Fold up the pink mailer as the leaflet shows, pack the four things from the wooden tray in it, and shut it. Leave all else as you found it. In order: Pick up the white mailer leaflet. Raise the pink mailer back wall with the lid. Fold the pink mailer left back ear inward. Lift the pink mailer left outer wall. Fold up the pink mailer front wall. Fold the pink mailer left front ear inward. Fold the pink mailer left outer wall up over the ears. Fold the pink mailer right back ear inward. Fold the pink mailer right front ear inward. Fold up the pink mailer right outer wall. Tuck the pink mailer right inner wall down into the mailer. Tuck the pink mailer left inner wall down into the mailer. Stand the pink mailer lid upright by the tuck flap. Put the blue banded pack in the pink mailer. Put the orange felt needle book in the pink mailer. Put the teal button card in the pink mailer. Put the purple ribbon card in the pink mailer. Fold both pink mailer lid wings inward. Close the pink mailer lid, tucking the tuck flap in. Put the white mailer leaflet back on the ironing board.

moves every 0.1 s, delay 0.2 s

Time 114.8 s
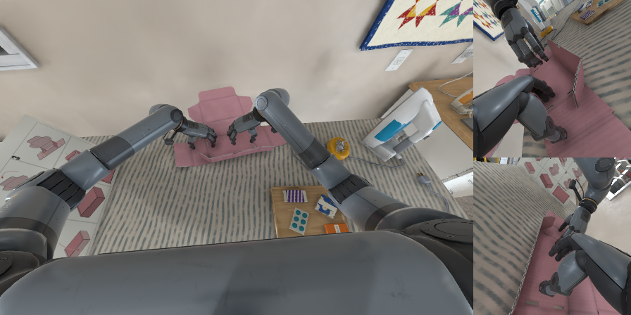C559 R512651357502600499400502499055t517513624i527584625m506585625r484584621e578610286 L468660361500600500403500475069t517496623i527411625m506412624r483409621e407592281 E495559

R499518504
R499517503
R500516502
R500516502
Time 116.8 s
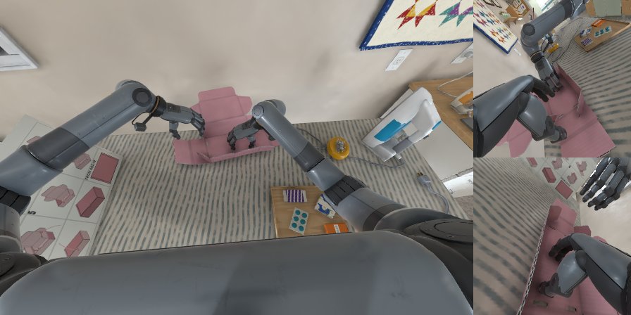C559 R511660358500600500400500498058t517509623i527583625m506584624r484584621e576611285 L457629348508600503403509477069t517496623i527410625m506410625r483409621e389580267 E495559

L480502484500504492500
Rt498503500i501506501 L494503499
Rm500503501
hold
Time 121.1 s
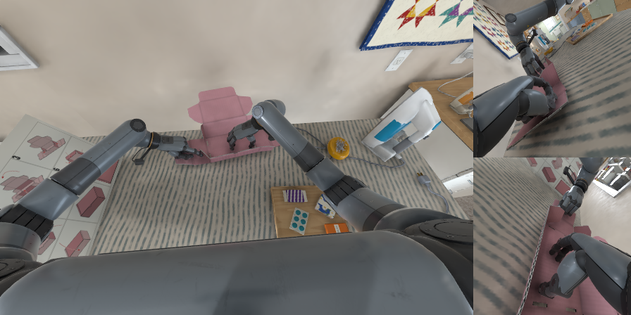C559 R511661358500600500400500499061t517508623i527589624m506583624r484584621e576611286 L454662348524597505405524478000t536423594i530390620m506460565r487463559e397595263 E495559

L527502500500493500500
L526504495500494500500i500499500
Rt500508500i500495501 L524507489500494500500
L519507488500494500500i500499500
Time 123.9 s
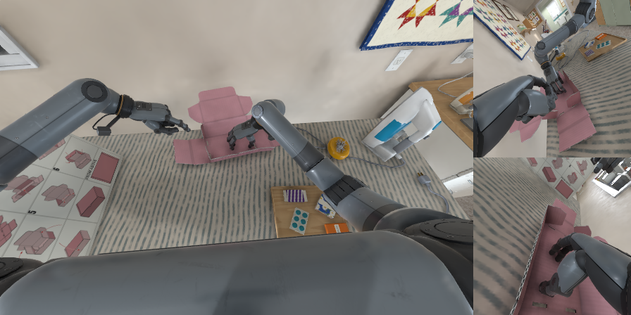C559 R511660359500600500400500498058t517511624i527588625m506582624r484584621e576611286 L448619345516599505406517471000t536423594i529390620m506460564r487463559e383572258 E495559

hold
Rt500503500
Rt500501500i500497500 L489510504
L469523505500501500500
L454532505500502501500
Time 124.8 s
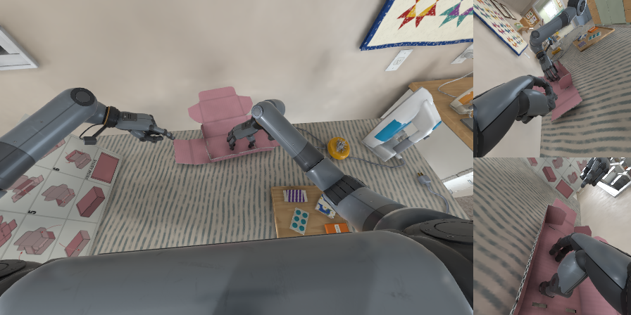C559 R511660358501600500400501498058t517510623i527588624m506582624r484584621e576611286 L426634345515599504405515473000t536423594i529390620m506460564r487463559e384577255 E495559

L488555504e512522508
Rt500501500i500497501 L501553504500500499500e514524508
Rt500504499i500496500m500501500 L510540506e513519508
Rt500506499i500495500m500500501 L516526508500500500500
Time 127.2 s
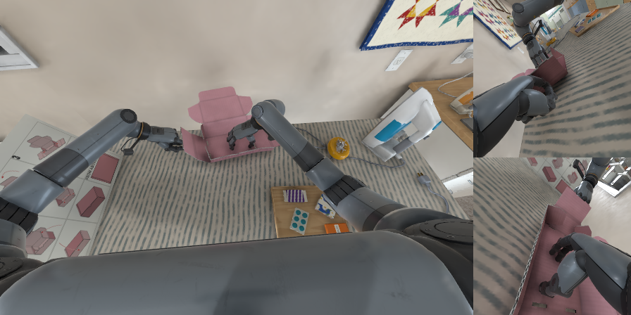C559 R511660359501600500400501498059t517510623i527588624m506583624r484584621e576611286 L443654352513599504404514474000t536423594i529390620m506460564r487463559e393588265 E495559

Ri500498501 L519500508i500499500
Rt500501500 L520499508
L518497508
L516497508i500498499
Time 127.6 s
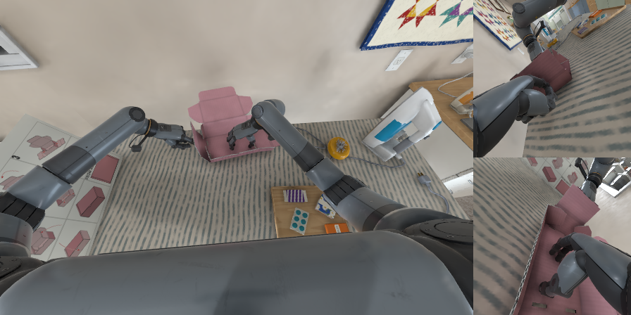C559 R511660358500600500400500498059t517510623i527588624m506583624r484584621e576611286 L451653354514599504404514474000t536423594i529391621m506460564r487463559e395589268 E495559

L515500507
L513502507i500497499
L512503506i500495499
L510503506i501494498
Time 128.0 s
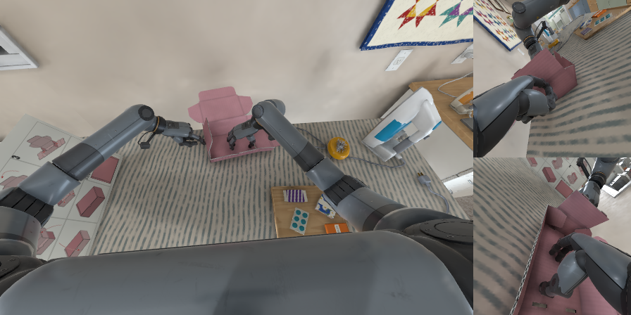C559 R511660359500600500400500498059t517510623i527588624m506583624r484584621e576611286 L457652356513599504404514474000t536423594i529393622m506460564r487463559e397590270 E495559

L507504505i501494498
Li501495498
L502503504i501494498
L490501500i501494497
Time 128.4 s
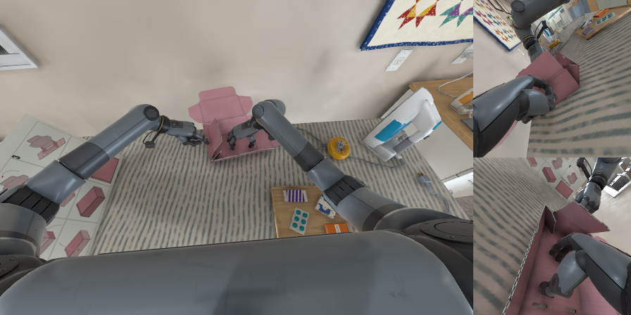C559 R511660359500600500400500498059t517510623i527588624m506582624r484584621e576611286 L459652356514599504404514474000t536423594i529394622m506460564r487463559e399591271 E495559

L469497495i501493497
L456488491i501493497
L458475491e478479481
L469463494500499499500i500500499e480475485
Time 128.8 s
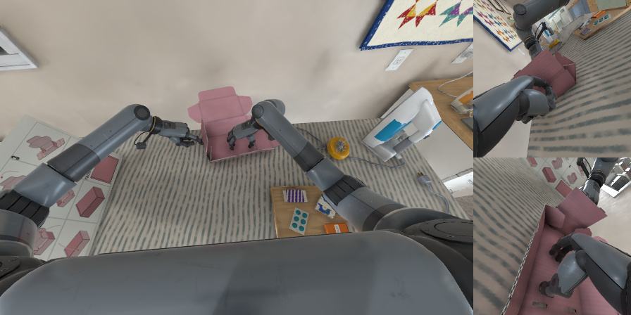C559 R510660358500600500400500498059t517510623i527588625m506583624r484584621e576611286 L448649353513599504404514474000t536423594i530388620m506460564r487463559e393588266 E495559

L483454497499498498500i500503501
L491449498499498498500i500504502
L494448498500498498500
L495460500
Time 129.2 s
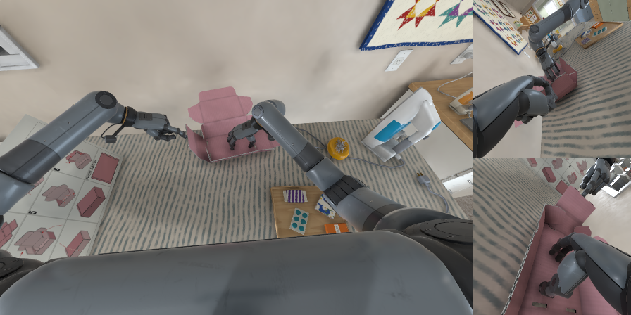C559 R511661359500600500400500498059t517510623i527588625m506583624r484584621e576611286 L439629350515599505405516472000t536423594i530389620m506460564r487463559e385578260 E495559

L498483502
hold
L500502504
hold
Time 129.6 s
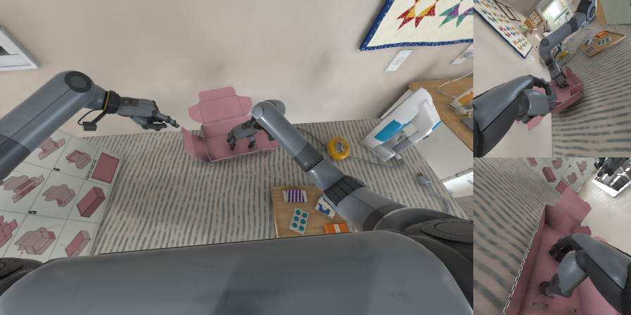C559 R511661359500600500400500498059t517510623i527588625m506583624r484584621e576611286 L438618349516598506406517471000t536423594i530390621m506460564r487463559e383573258 E495559

Lt500502503m500500501
Lt498516516i500501501m500502512r500501505
Lt493544530i500502502m500489540r501501526
Lt487570526i500503502m500458555r499472557
Lt486566513i500503502m500435543r496443555
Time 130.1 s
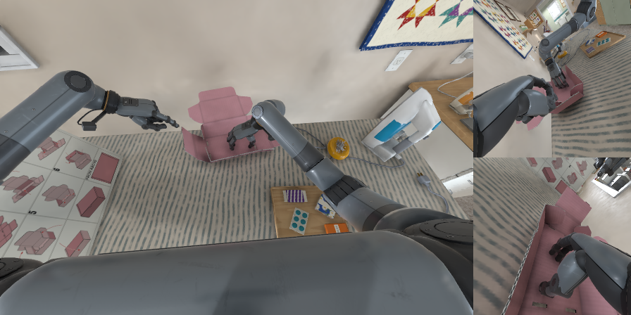C559 R511661359500600500400500498059t517510623i527588625m506583624r484584621e576611286 L438618349517598506406517471000t535432605i529390621m506462573r487464563e383573258 E495559

Lt487549499m500446519r495438531
Lt493525495m500474502
Lm500490499r498482498
Lr499489498
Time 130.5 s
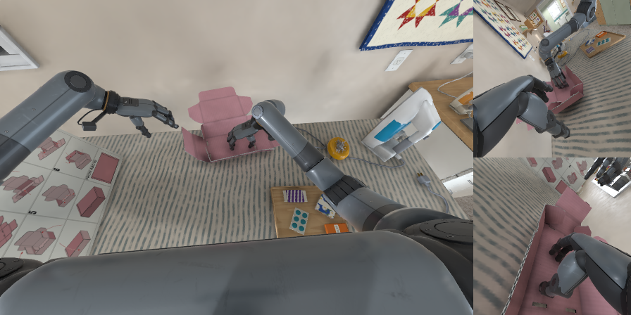C559 R511661358500600500400500498059t517510623i527588625m506583624r484584621e576611286 L438618349517598506406517471093t519506624i529395624m506399626r483408623e383573258 E495559

hold
hold
hold
hold
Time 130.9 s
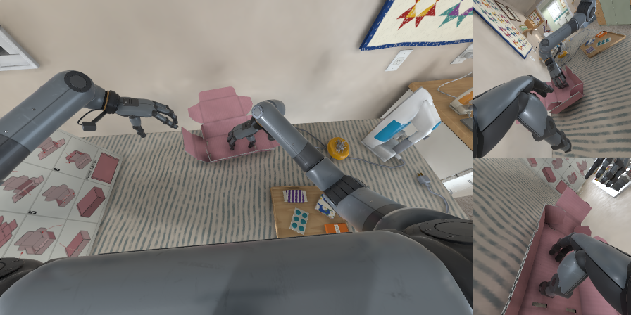C559 R511661359500600500400500498059t517510623i527588625m506583624r484584621e576611286 L438618349517598506406517471096t517513622i529395624m506393625r482393621e383573258 E495559

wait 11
L516508498501488498500t499491502i500502501m500502500r500502500
L531514492504476497500t499485502i499508501m500508500r501508500
L534514490505476497500t500483502i499511501m500512500r501512500e491490474
L530511492504480497500t500487500i499511500m500512500r501512500e494490484
L526510494503482497500t500489500i499510500m500512500r501512500e498501487
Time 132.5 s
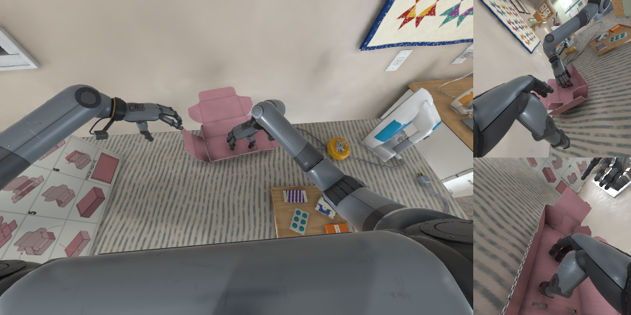C559 R511661358500600500400500498059t517510623i527588624m506583624r484584621e576611286 L446622346517598513415521452085t517502624i528402625m506399625r483399621e381571249 E495559

L526510494503483497500t500488500i499510500m500512500r501512500e503518486
L527510493504484497500t500485500i499510500m500512500r501512500e511539483
L527510494504484497500t500487500i499510500m500512500r501512500
L529511494504481497500t500491500i499511500m500512500r501512500
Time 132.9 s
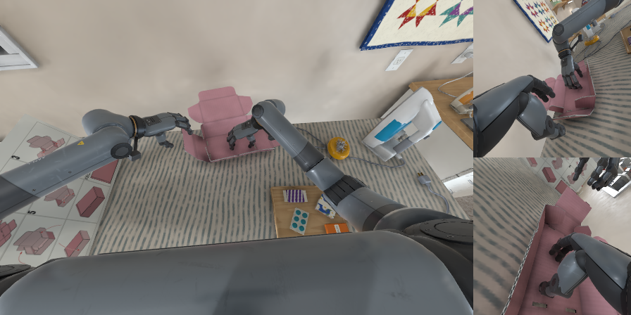C559 R511660358500600500400500498059t517510623i527588624m506583624r484584621e576611286 L457625342515596522432527432055t517486624i527415625m506414625r484415621e382578243 E495559

L534513493505477497500t500498500i499512500m500512500r501512500
L538514491506473497500t500498500i499507500m500505500r500505500
L539514490505471497500t500501500m500502500r500504500
L541515490505471497500t501493498i500505498m500502499
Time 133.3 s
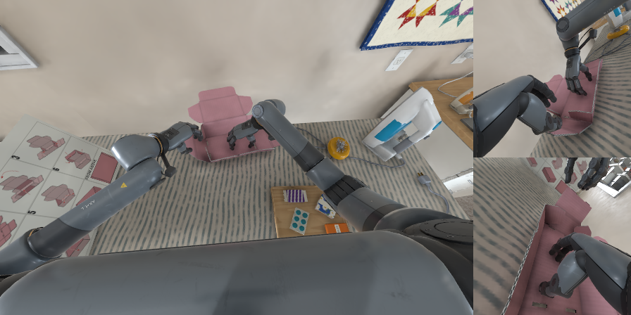C559 R511660358500600500400500498059t517510623i527588624m506583624r484584621e576611286 L471630338511594533457535417030t517476624i526429625m506430625r485430621e404609231 E495559

L542516490505472497500t500499500i500502500m500502500e583526470
L537519494505475497500t500498500i500503500m500501500r500502500e566513481
L527528503504482498500t500492498i500506499m500502499e536507499
Ri500497500 L514532510502489499500t500497500i500504500m500504500r500505500e510504512
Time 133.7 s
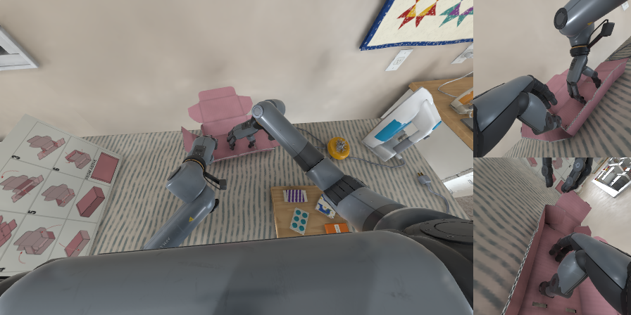C559 R510661359500600500400500498059t517510623i527588625m506583624r484584621e576611286 L487636332499590543498543410024t517473623i525433625m506431625r486433621e438623219 E495559

L503526513t500498500i500503500m500505500e499502512
Rt500501501 L499520511t500500501e497501508
L498517510t500497499i500503499m500501499
L499516511t501488497i499508498m500503499
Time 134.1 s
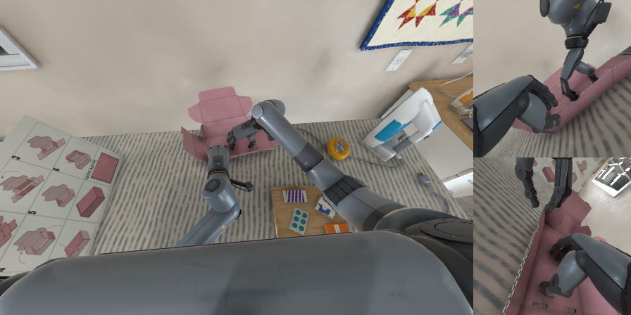C559 R511660358500600500400500498059t517510623i527588624m506582624r484584621e576611285 L492647335494589546511546412016t517469623i525438625m506436624r486437621e441624223 E495559

Rt500501500 L499516511t499500500i500501500m500500501
L498514509t500495499i500502499m500502500r500505500
Lt502486495i499507497m500505498r501506500
L500503504t504474488i499515494m500509496
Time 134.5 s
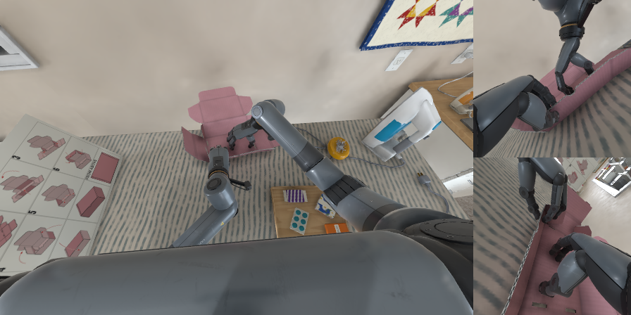C559 R511660358501600500400501498058t517510623i527588624m506583624r484584621e576611286 L491653338494589545511546412008t517464622i525442624m506437624r486438621e441624226 E495559

Lt503477489
Li499516494m500505499r500501500
Li499517493r500501500
Lt503479490i499518492m500505498r500502500
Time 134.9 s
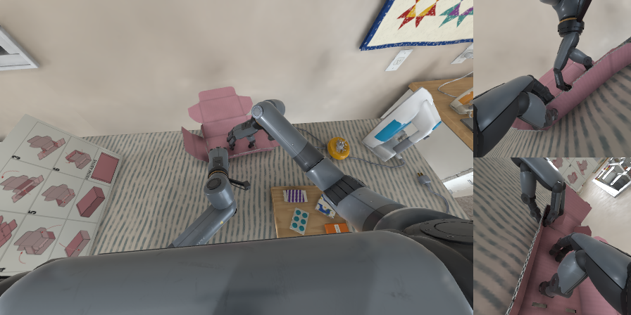C559 R511660359500600500400500498059t517510623i527588624m506582624r484584621e576611286 L491654339494589546511546412000t517457620i524443623m506444622r487444621e441624226 E495559

Lt503478490i498519492m500505498r500503500
hold
R502504502t500508500i500494500m500497500r501494500
R499478503t501519498i499488500m500494500
R498453504
R502442503500501500500t500503500i500497500m500499500r500501500 Lm500506498r500505498
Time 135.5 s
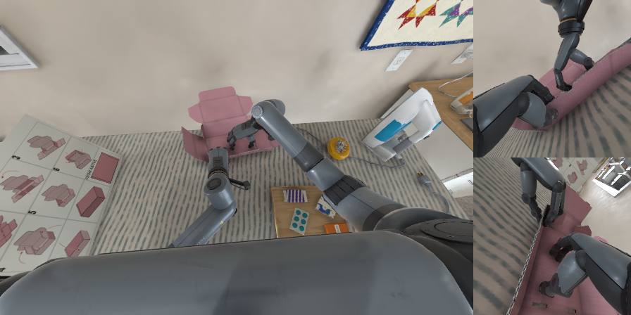C559 R511659358501600499400501499052t517514623i527585624m506581624r484581621e577610285 L491654338495589546511546412000t517458621i524443624m506445622r487446621e441624225 E495559

R513446500500504503500t499487502i501505501m500506501r500505500
R531455498501510509500t499482502i501508501m500508501r499506500e520504484
R546464497501515513500e525510469 L497502496500501500500t504477489r500503499
R555469496501517514500e526510464 L492502486500505500500
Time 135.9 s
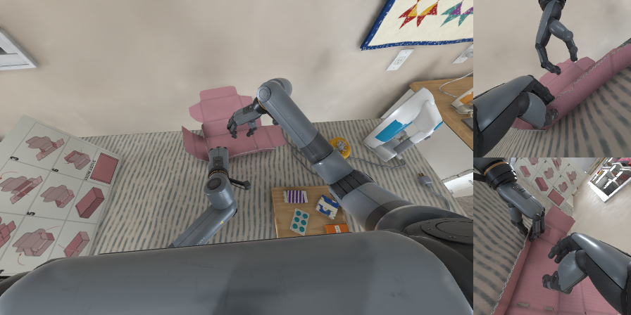C559 R514636358498600500400498504047t517518624i527581625m506581624r484582621e583609284 L492654338495589546511546412000t517458621i524444624m506445623r487447621e441624225 E495559

R547476495501514512500 L487502478500507500500
R523488496 L485502475500508500500
R504498499 L485502475499508500500
L484502476499508500500r500501499
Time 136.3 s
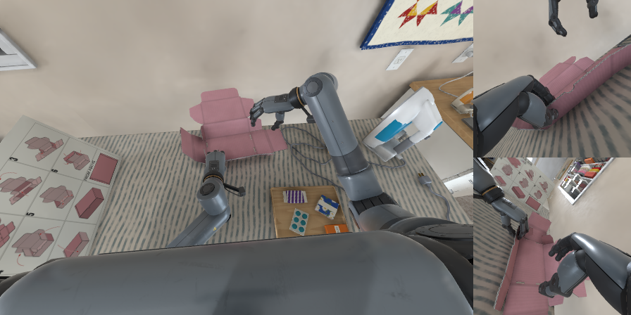C559 R533623357480598505405479524060t516508624i527585625m506585625r484585621e590612272 L487654332498589546504546411000t517458621i524444624m506445623r487447621e431621217 E495559

L488502481500507500500t502487495i499511496m500503499
L495502490t500499500i500501500m500501500r500501500
L499502498t500501500i500499500m500499500r500499500
L500502500t500501500i500498500m500498500
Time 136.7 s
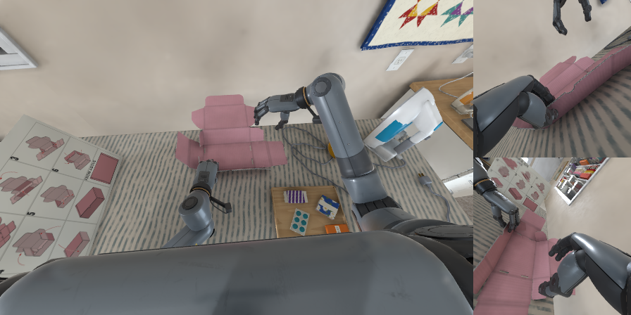C560 R534623357480598504405480524060t516508624i527585625m506585625r484585621e591611272 L483654323504589546495546412000t517459622i524444624m506445623r487447621e424616210 E495559

Lt500501500i500498500m500497500r500497500
Lt500502500i500498500m500497500r500497500
Lt500510500i501491500m500492500r499489500
Lt500516501i501486500m500486501r499485500
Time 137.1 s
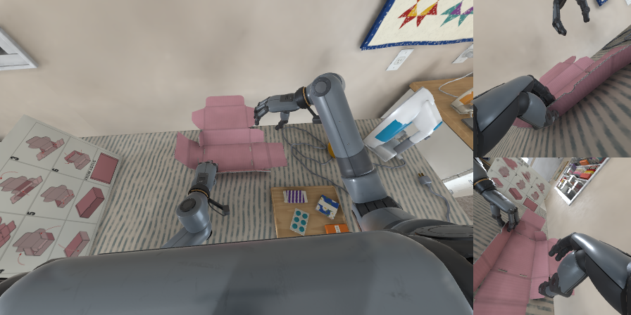C559 R533623357480598504405480524060t516508624i527585625m506585625r484585621e591611272 L483655323503589546495546411003t517461622i525441624m506442623r487445621e423616210 E495559

Lt500520501i502483500m500485501r498482500
L500499499t500515501m500486501r499489500
R500499499 L500498497r499491500
R500499498 Lt500504500
